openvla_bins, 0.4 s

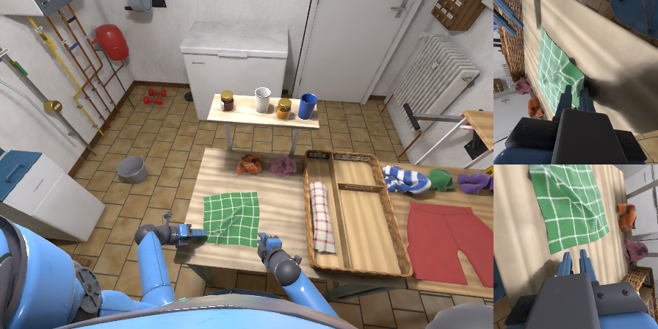R 60 291 841, -28 -13 95, 11 -99 -10, 18. L -186 289 887, 70 20 68, -66 55 52, 18. Base. Head 6 54. Camera 918, 0 -58 -81

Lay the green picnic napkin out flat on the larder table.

128 126 128 124 130 128 48 128 128 127 128 128 128 48 128 128 128 128 128
